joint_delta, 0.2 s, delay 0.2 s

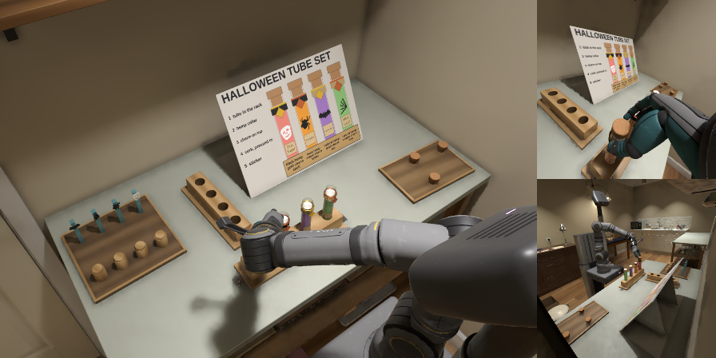R joints -19 -7 22 123 -50 67 148, 408 120 168, 49 10 -86, 26 -97 3, 28, tips 13 11 104, 13 67 105, 6 37 59. Torso joints 503. Base. Camera -71 432 960, 55 -39 -74, -58 -82 0

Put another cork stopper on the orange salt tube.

R500492498492507507485501t499500500i500500500m500500503 B500500500
